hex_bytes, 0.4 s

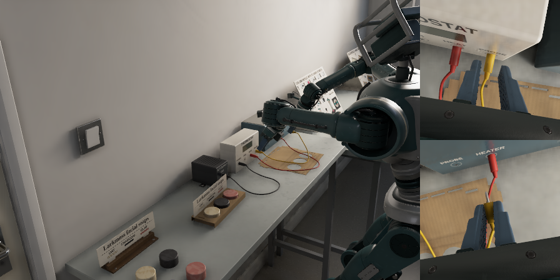R 340 659 1719, -36 90 24, 57 0 82, 11. L 193 689 1611, -44 85 29, 56 0 83, 24. Base. Camera 1604, -2 37 93, 100 4 0

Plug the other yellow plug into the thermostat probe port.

8097BF85A800800800FFE8067F569A800800800C80800800800
